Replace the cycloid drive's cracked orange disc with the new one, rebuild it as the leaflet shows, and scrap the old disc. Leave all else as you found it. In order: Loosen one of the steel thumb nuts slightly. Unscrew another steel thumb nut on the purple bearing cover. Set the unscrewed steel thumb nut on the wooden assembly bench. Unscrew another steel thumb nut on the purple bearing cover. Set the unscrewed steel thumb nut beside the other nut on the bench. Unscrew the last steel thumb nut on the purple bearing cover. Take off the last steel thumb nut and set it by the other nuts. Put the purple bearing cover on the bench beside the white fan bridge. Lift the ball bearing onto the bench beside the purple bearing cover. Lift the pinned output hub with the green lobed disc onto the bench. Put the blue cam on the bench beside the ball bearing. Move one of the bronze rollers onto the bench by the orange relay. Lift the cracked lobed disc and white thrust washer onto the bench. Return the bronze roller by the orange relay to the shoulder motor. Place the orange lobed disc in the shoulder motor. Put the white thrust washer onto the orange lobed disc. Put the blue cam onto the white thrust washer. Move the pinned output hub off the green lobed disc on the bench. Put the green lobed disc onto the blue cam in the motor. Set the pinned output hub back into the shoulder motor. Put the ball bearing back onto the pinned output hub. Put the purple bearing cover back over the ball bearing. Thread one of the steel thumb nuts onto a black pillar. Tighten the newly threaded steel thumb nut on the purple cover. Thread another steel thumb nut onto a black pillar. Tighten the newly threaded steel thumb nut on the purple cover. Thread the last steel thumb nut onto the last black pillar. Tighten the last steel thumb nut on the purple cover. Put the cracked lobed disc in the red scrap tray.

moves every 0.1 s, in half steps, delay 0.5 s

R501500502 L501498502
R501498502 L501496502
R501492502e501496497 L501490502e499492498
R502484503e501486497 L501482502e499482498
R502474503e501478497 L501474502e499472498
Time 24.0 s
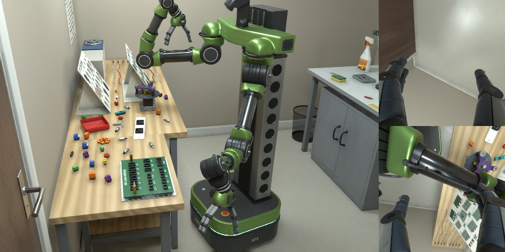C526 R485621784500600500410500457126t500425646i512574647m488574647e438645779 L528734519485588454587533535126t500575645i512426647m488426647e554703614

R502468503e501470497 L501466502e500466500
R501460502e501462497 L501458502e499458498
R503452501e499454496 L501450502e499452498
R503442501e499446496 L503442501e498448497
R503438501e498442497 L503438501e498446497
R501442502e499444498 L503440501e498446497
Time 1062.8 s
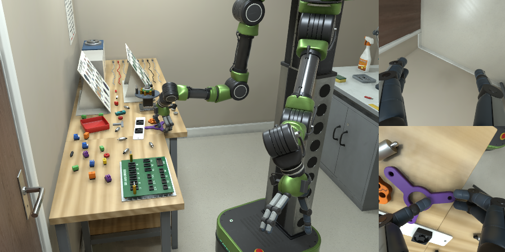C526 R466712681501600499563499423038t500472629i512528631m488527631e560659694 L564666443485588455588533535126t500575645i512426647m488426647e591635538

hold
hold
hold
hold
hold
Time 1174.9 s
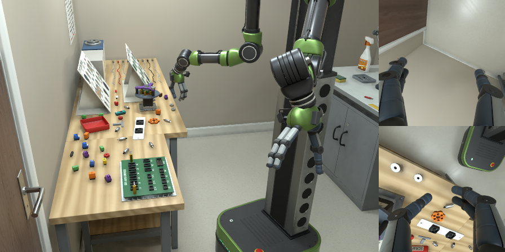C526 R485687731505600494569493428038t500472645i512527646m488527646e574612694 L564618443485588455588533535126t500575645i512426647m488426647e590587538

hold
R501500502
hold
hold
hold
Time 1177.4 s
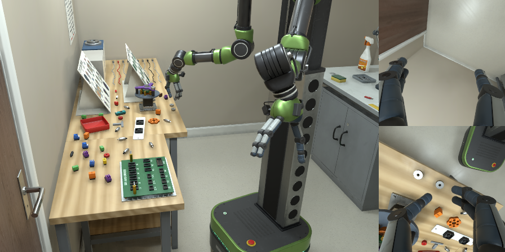C526 R479691746504600495569493428038t500472645i512527646m488527646e566612710 L558619457485588455587533535126t500575645i512426647m488426647e583587554

hold
hold
R501504504 L501500504
R499516506e498514501 L498510508e499514498
R499534506e498532501 L500528507e499532498
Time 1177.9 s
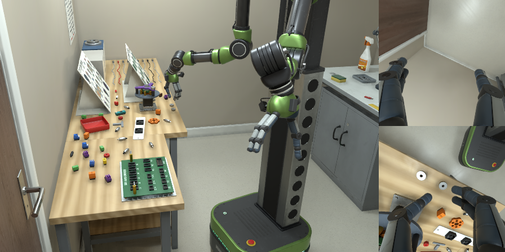C526 R477692749505600494569492428038t500472645i512527646m488527646e565612710 L555617460485588454588533535126t500575645i512426647m488426647e582587554

R501548502e500548500 L501544504e499546498
R502550499e500552500 L503550501e499550498
R502542499e500548500 L502544499e499546498
R501528502e500534500 L503528501e499530498
hold
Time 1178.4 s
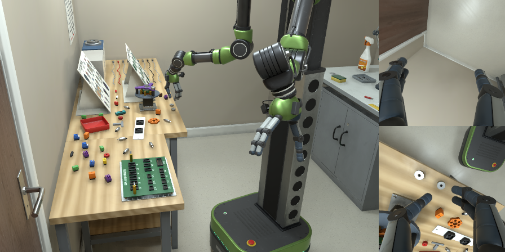C526 R478692748504600494569493428038t500472645i512527646m488527646e565612710 L556619459485588455588533535126t500575645i512426647m488426647e583588554

hold
hold
hold
hold
hold
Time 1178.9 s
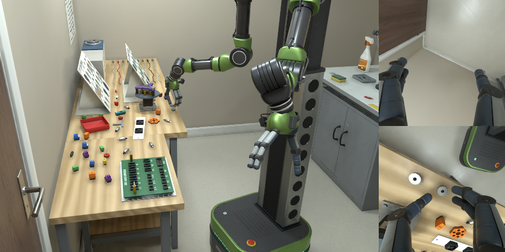C526 R478702747505600494569493428038t500472645i512527646m488527646e566622710 L556629459485588455588533535126t500575645i512426647m488426647e583598554

hold
hold
hold
hold
hold
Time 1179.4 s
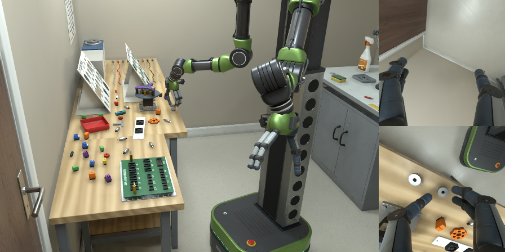C526 R478703748504600494569493428038t500472645i512527646m488527646e565623710 L556629459485588455588533535126t500575645i512426647m488426647e583598554

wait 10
R501502502
R502504499
R502506499
R501508497
R499512498
R498514497
R499514498
R500514500
R501514502
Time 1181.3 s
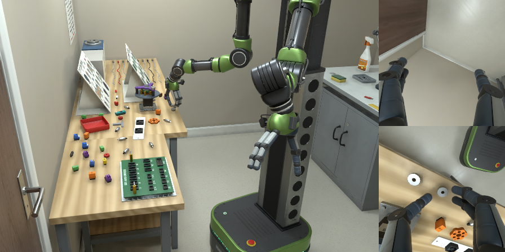C526 R478703747505600494569493428038t500472645i512527646m488527646e565623710 L556629459485588455588533535126t500575645i512426647m488426647e583598554

R502514503
R502510503
R501508502
R501506502
hold
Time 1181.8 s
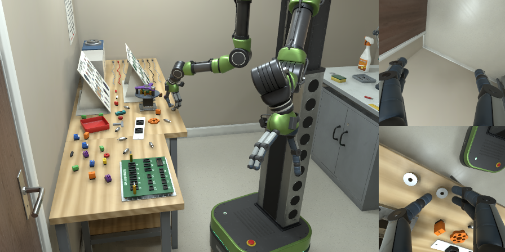C526 R477706747505600494569493428038t500472645i512527646m488527646e565623711 L556629459485588455588533535126t500575645i512426647m488426647e583598554

R501502502
hold
hold
hold
hold
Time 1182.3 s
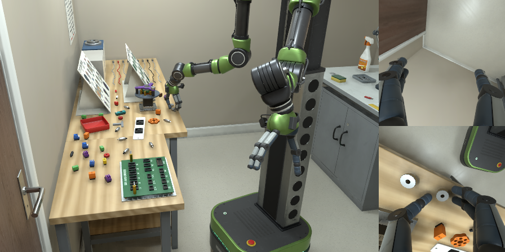C526 R477709747505600494569493428038t500472645i512527646m488527646e564623711 L556629459485588455588533535126t500575645i512426647m488426647e583598554

R499500503
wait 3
Rt500504500i500496500m500496500
Ri500495500m500495500
Rt500504500
Rt500504500i500495500m500495500
Rt500504500i500495500m500495500
Rt500504500i500495500
Rt500504500i500495500m500495500
Rt500504500i500495500m500495500
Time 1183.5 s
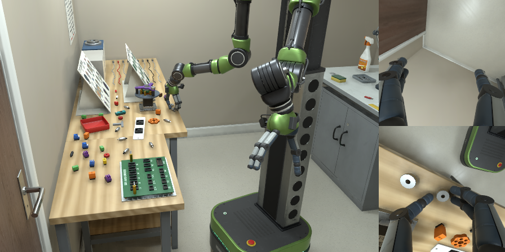C526 R477709747504600494569493428031t500475645i512523646m488523646e564623711 L556629459485588455588533535126t500575645i512426647m488426647e583598554

Rt500499500i500500499
Rt500502499i500498499m500499499
Rt500505498i500496499m500497499
Rt500509497i500494498m500496498
Rt500506498i500496499m500497499
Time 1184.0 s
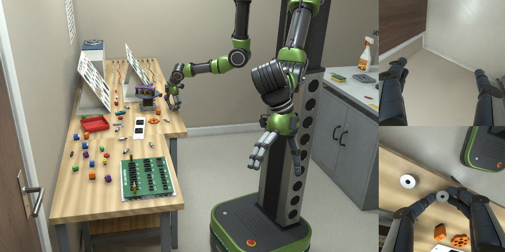C526 R477709747505600494569493428020t500481645i512517647m488517647e564623711 L556629459485588455588533535126t500575645i512426647m488426647e583598554

Ri500496499m500496499
Ri500495499
hold
Ri500495498
Rm500495498
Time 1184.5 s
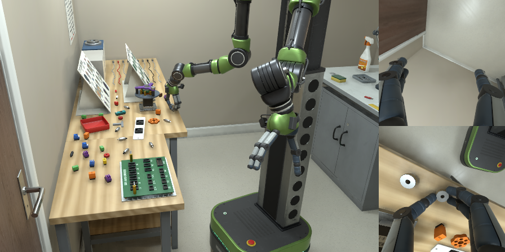C526 R477709747505600494569493428018t500482645i512516646m488516646e564623711 L556629459485588455588533535126t500575645i512426647m488426647e583598554

Rt500506498
R501498502
R502496503i500495498
R502492503
R502488503
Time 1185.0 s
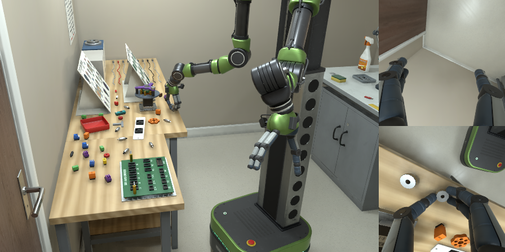C526 R477709747505600494569493428018t500482645i512516647m488516647e564623711 L556629459485588455588533535126t500575645i512426647m488426647e583598554

R501484502t500507498
R501484502i500494498
R501484502m500495498
R499484503
R499488503m500494498
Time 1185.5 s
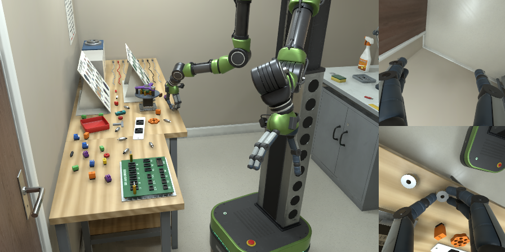C526 R477708747504600494569493428017t500482645i512516646m488516646e564623711 L556629459485588455588533535126t500575645i512426647m488426647e583598554

R501492502
hold
hold
hold
hold
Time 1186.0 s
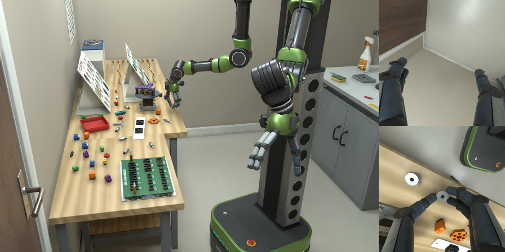C526 R477705747504600494569493428017t500482645i512516646m488516646e565623710 L556629459485588455588533535126t500575645i512426647m488426647e583598554

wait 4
R501494502
R501490502500498500500
R499482503
R499474503500496500500
R498464501500494500500
R498454501500492500500
R497444499500492500500
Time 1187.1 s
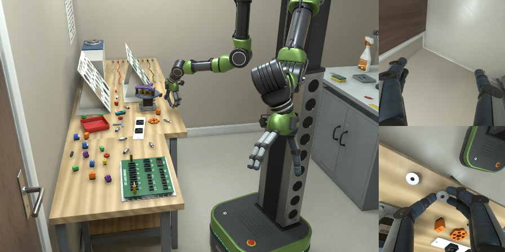C526 R477704747505600494569493428017t500482645i512516646m488516646e565623710 L556629459485588455588533535126t500575645i512426647m488426647e583598554

R497438499500490500500
R496432501500488500500
R496428501500488500500
R497424502500488500500
R496422501499488498500
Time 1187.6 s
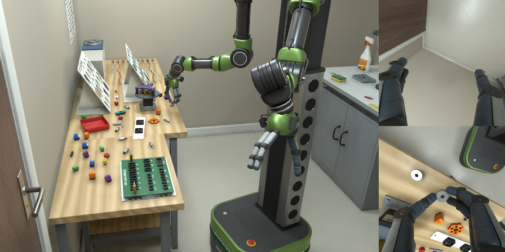C526 R477697747505600495572493430017t500482645i512516646m488516646e567623710 L556629459485588455588533535126t500575645i512426647m488426647e583598554

R492424503499488498500
R486430505500488500500
R476442507500490500500
R465456510500492500500
R451472510
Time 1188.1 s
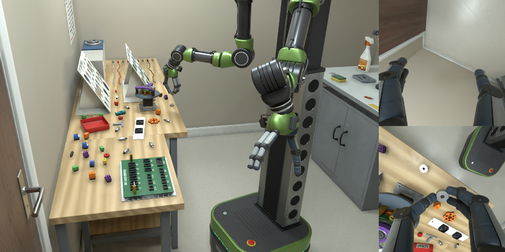C526 R476682747505600496577494437017t500482645i512516646m488516646e568622709 L556629459485588455588533535126t500575645i512426647m488426647e583598554

R439484511
R430494512
R426498512
R424498514
R423496512
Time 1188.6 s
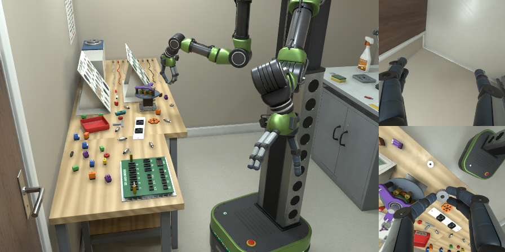C526 R472668747505600496582494443017t500482645i512516646m488516646e564623711 L556629459485588455588533535126t500575645i512426647m488426647e583598554

R425496511
R426498510
R428498511
R430498512
R436498510 L501498502
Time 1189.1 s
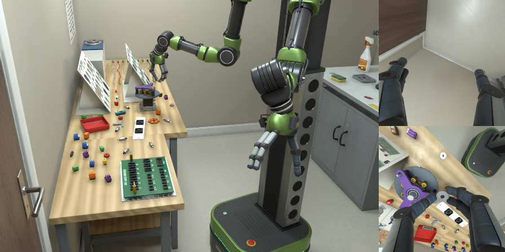C526 R456666750506600496583493444017t500482645i512516646m488516646e549622716 L556629459485588455588533535126t500575645i512426647m488426647e583598554

R441498509
R447498508
R454498507
R463504506
R473510504
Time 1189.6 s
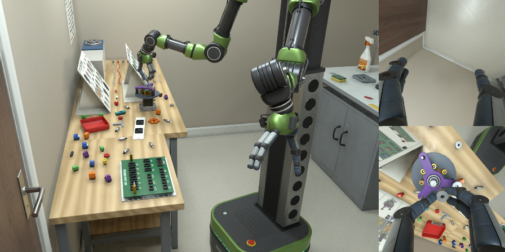C526 R439666752506600496583493444017t500482645i512516646m488516646e533618720 L556629459485588455588533535126t500575645i512426647m488426647e583598554

R483516504
R492522503
R498522501
R501520502
R501512502
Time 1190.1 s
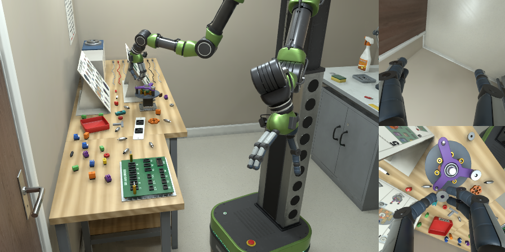C526 R427666753506600496583493444017t500482645i512516646m488516646e522614723 L556629459485588455588533535126t500575645i512426647m488426647e583598554

R501508502
hold
hold
hold
hold
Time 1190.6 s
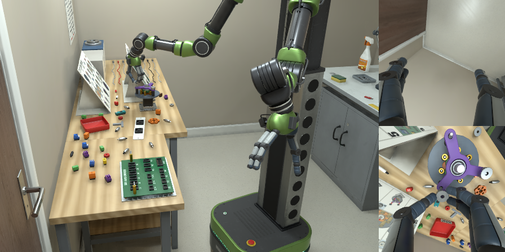C526 R425670754506600496583493444017t500482645i512516646m488516646e520613723 L556629459485588455588533535126t500575645i512426647m488426647e583598554

hold
R504498502
hold
R503498501
hold
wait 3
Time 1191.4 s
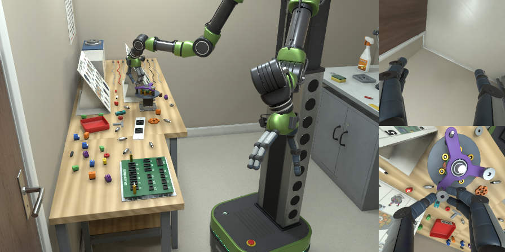C526 R425672754506600496583493444017t500482645i512516646m488516646e520613723 L556629459485588455588533535126t500575645i512426647m488426647e583598554

hold
hold
hold
R504500502
hold
R503502505
hold
R502502503
R502502503
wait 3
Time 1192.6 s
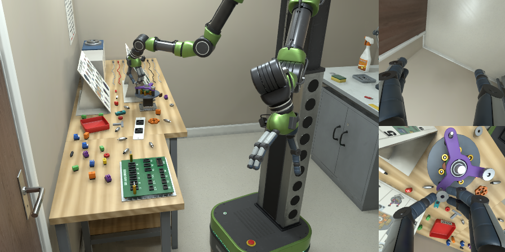C526 R425672754506600496583493444017t500482645i512516646m488516646e520613723 L556629459485588455588533535126t500575645i512426647m488426647e583598554

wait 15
R503500501
R503502501
hold
R501504502
R501504502
R501504502
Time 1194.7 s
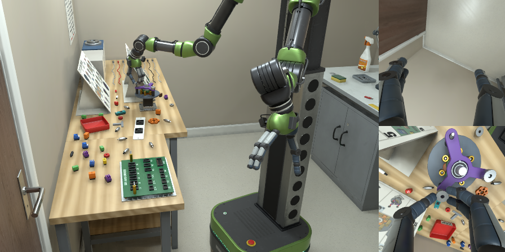C526 R425672754506600496583493444017t500482645i512516646m488516646e520613724 L556629459485588455588533535126t500575645i512426647m488426647e583598554

R501504502
R501504502
R500504500
R500504500
R503504501
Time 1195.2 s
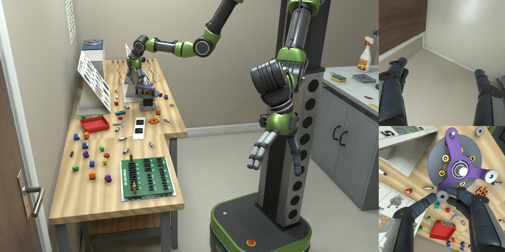C526 R425673754506600496583493444017t500482645i512516646m488516646e520613724 L556629459485588455588533535126t500575645i512426647m488426647e583598554

R503502501
hold
hold
hold
hold
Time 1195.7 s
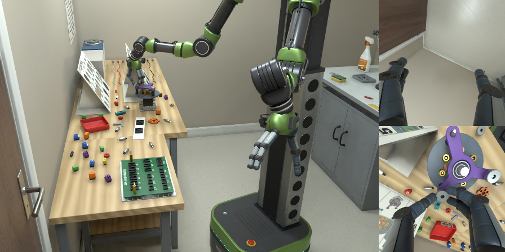C526 R425675754506600496583493444017t500482645i512516646m488516646e520613724 L556629459485588455588533535126t500575645i512426647m488426647e583598554

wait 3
R501500502500506500500
R501500502500514500500
R501502502500528500500
R502502503500538500500
R504502502500548500500
R504502502500552500500
R504502502500554500500
R504502502500554500500
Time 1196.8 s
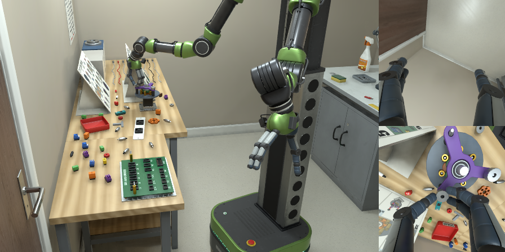C526 R425675754505600496580493440017t500482645i512516646m488516646e520613723 L556629459485588455588533535126t500575645i512426647m488426647e583598554

R504502502500554500500
R504502502500556500500
R504502502500556500500
R503500501499554498500i500495499
R503502501499554498500
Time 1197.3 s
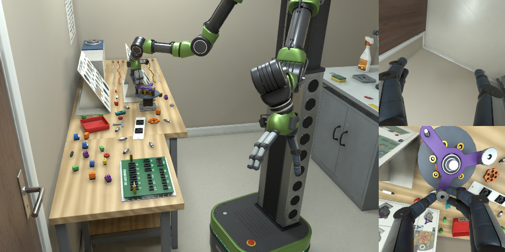C526 R425675755503600494552493415017t500482645i512516646m488516646e517611723 L556629459485588455588533535126t500575645i512426647m488426647e583598554

R504502502499554498500
R504502502500556500500
R504500502502554499500
R503502501501554497500
R503502501499554498500
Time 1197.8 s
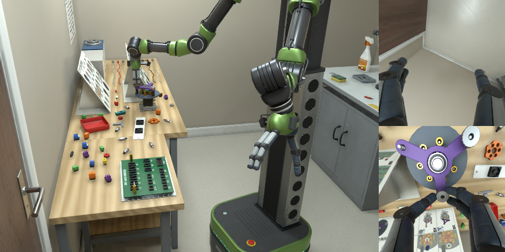C526 R425675755500600493512493401017t500482645i512516646m488516646e512609723 L556629459485588455588533535126t500575645i512426647m488426647e583598554

R503502501499556498500
R504502502500556500500
R504502502500554500500
R503502501500554500500
R503502501499554498500
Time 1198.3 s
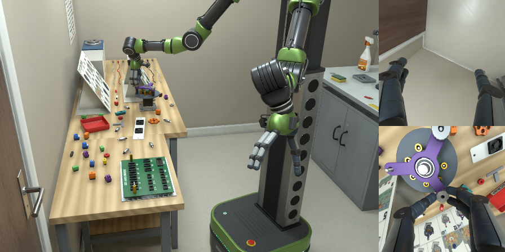C526 R425675755498600494470494405017t500482645i512516646m488516646e506604724 L556629459485588455588533535126t500575645i512426647m488426647e583598554

R503502501497554499500
R503502501498554501500
R504502499498556501500
R504500499500556500500
R503500501499556498500
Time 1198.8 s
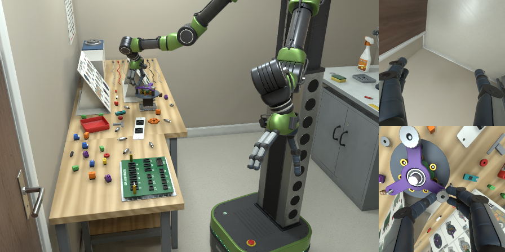C526 R426675755495600496433494426017t500482645i512516646m488516646e500599726 L556629459485588455588533535126t500575645i512426647m488426647e583598554

R503500501499554498500
R504500499498554501500
R504500499498554501500
R503502501498556501500
R502500499498556501500
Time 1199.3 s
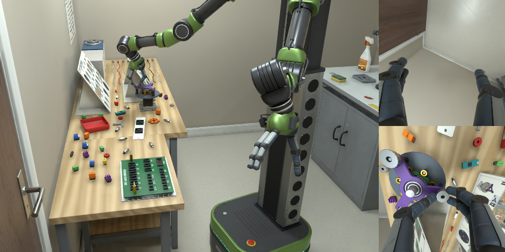C526 R426675754493600498408493460017t500482645i512516646m488516646e494594729 L556629459485588455588533535126t500575645i512426647m488426647e583598554

R502500499500554500500
R502500499498554501500
R502500499498554501500
R503500501498556501500
R502500499498554501500
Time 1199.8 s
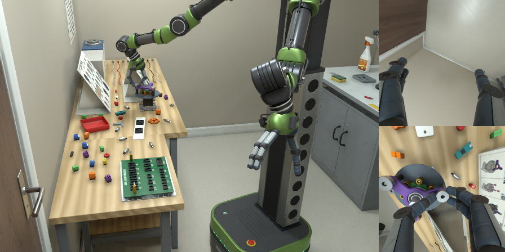C526 R426675754493600501400493502017t500482645i512516646m488516646e490588732 L556629459485588455588533535126t500575645i512426647m488426647e583598554

R502500499498554501500
R502500499498554501500
R503500501498556501500
R503500501498556501500
R501500502500554500500
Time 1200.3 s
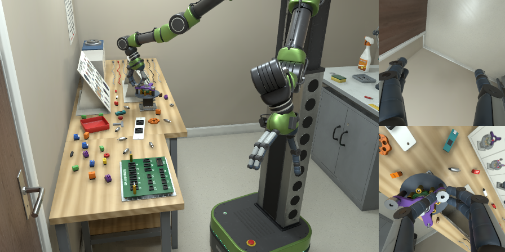C526 R426675754494600504410493543017t500482645i512516646m488516646e490587735 L556629459485588455588533535126t500575645i512426647m488426647e583598554

R500500500500554500500
R500500500499554503500
R503500501499556503500
R503500501499556503500
R500498500500556500500
